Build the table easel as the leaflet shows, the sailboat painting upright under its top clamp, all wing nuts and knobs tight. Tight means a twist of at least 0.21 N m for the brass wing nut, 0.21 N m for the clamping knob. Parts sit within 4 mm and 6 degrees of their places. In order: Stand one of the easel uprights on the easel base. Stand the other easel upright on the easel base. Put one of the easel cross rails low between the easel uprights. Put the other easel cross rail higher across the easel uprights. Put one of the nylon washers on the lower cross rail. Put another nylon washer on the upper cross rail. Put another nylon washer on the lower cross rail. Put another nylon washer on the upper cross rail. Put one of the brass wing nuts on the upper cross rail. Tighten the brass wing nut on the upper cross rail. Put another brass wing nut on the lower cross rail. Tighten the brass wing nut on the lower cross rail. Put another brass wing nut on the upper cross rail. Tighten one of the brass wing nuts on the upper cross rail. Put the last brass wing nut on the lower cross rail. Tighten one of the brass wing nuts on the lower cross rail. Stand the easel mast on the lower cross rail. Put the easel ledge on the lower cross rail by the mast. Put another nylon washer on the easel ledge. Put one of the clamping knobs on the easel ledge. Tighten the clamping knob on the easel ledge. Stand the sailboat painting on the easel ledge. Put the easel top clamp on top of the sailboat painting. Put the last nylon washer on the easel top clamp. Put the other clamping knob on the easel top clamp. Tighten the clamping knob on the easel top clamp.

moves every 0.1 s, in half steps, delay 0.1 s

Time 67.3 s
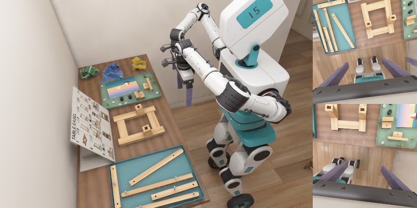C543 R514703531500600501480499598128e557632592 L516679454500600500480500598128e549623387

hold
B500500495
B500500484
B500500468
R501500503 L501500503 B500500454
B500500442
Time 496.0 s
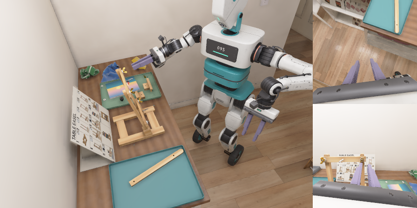C543 R450667509407524472474512596019e484702576 L586708408481596482431500572042e670656442

R503504508536492509500
R503504508536492509500
R502504510535490506500
R501508512535490506500e495494515
R499508511535490506500e504510506
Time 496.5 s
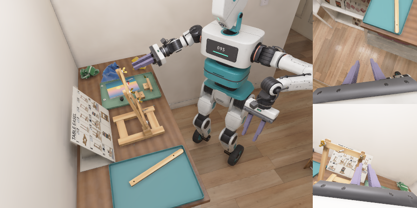C543 R451668511407525472467478592019e481697580 L586708408481596482431500572042e670656442

R499508511535490506503e509520500
R498508513535488506500e508524502
R498510517535488506500e510526503
R496510516533488506500e509520505
R496512516534488504496e508518506
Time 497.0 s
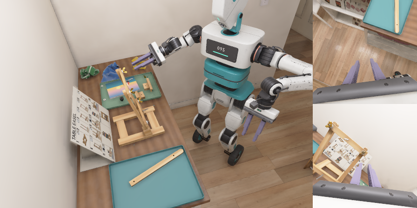C543 R450671515409528471460447575022e483702582 L586708408481596482431500572042e670656442

R496512516536488505500e521534490
R498512517535488506500e533548474
R498512517535490506497e537550467
R498512517535490506496e537542467
R498512517536488505500e532532472
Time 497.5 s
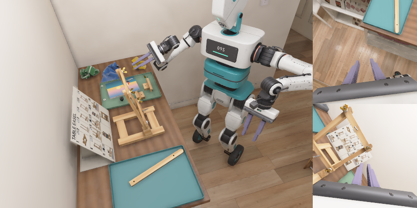C543 R449674520410533470456425549015e489712578 L586708408481596482431500572042e670656442

R496512516536488505500e530526477
R496512516535488506500e530524477
R498512517535488506500e531524473
R499514520536488505503e534522468
R500514522534488504500e540522462
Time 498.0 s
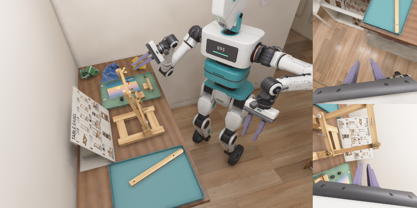C543 R448677524412538471456411516014e498720571 L586708408481596482431500572042e670656442

R501522530532488498500e556522447
R501532538531486491500e571518431
R502544546530484486496e580504417
R502550553527484482500e580486408
R503550555528486480500e570464406
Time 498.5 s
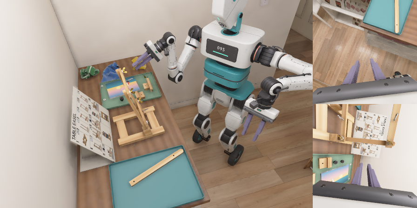C543 R448685533418550472453413483017e515724555 L586708408481596482431500572042e670656442

R508544547524488483500e549460426
R506524523513494491500e523476463
R501506507
hold
hold
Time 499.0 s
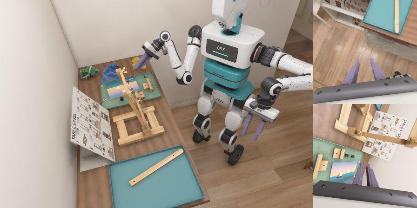C543 R449693542427563473446423466012e526718541 L586708408481596482431500572042e670656442

hold
hold
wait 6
R497498501502498501500
R494492499503498504500
R487488495501498507500e487504512
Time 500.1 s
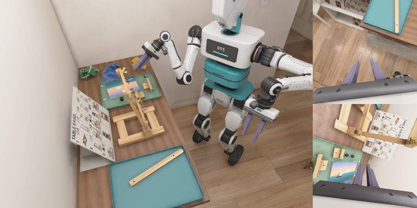C543 R449693542427563474446423465012e525718541 L586708408481596482431500572042e670656442

R483484494502496510500e478510520
R479480492504492511500e473510527
R474474489506490514500e469508531
R472472488508490515500e466510537
R471474486508488515500e460512543
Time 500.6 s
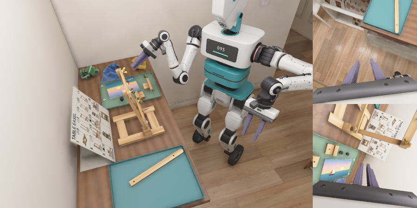C543 R444688541423557472456420460012e519720546 L586708408481596482431500572042e670656442

R471474481508486515500e457512550
R471476477510484516500e455510558
R474480476512482515500e454508564
R477488475513480513500e453506570
R480498474515478510500e452502577
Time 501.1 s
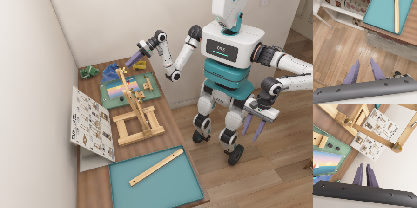C543 R436681535419548467474419447012e507722560 L586708408481596482431500572042e670656442

R481508475519478507500e453496584
R484520478521476504500e457490590
R488534483521476499500e459484594
R493546492520478492500e462478597
R494556504522480488500e467470600
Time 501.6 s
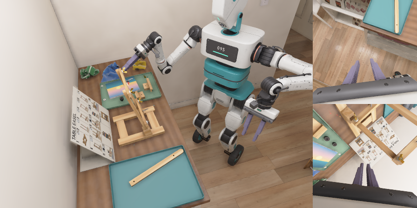C543 R432685529424551459490429430012e494720583 L586708408481596482431500572042e670656442

R496566516522484484500e473462603
R501572530522488480500e478454601
R503576542522490475500e482448598
R505576556522494471500e488442595
R510574570521500468500e495436589
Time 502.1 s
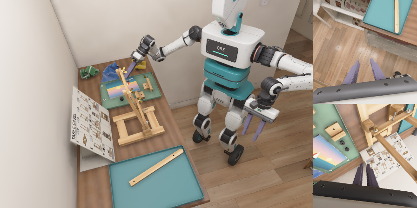C543 R431704534439570463490447416012e486709610 L586708408481596482431500572042e670656442

R513568581519506467500e502430584
R517560587517510466500e505428579
R520550593514514467500e509426572
R524538595513520466500e515426564
R525528593512522468500e518426554
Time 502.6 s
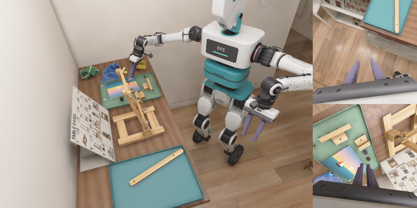C543 R434721557462590481472469409012e487690633 L586708408481596482431500572042e670657442

R524520590510524471500
R524510586506526474500
R526502578505526476500
R524496573504526479500
R522492563505526482500e522442522
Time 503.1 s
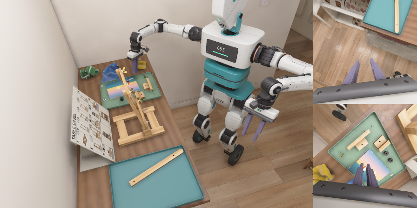C543 R441726581484599495445486418012e493670646 L586708408481596482431500572042e670656442

R519488555504526484500
R517488547502522487500
R513488540501520489500
R511488530502516492500
R509490522501514494500e512474504
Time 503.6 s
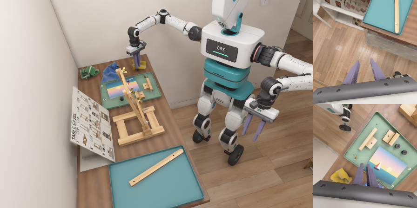C543 R445723595496600499427496432012e498657650 L586708408481596482431500572042e670656442

R505492516500510496500
R504494511
R502498505500502500500
R500500500
hold
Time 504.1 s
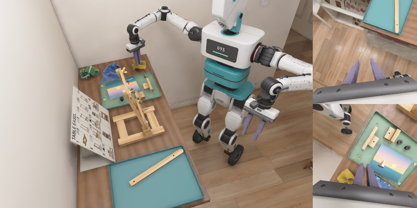C543 R447721599499600499422499438012e501652651 L586708408481596482431500572042e670656442

hold
hold
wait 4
R504510502
R509520505
R514532507
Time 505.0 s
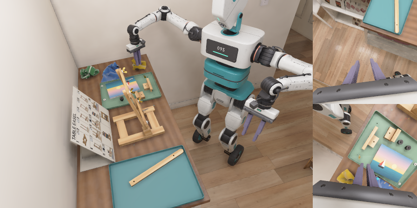C543 R447723599499600499422499438012e501652651 L586708408481596482431500572042e670656442

R517544511
R521554513
R518560513
R517560511
R516554508
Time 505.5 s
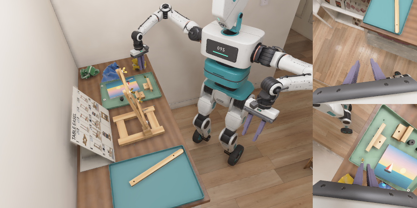C543 R452736602499600499422499438012e504649653 L586708408481596482431500572042e670656442

R511544505
R507536504
R503526504
R502514501
R500506500
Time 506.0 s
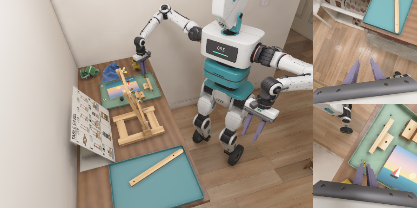C543 R454746604499600499422499438012e503650653 L586708408481596482431500572042e670656442

R500502500
hold
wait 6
R502506501
R504512500
R504516500
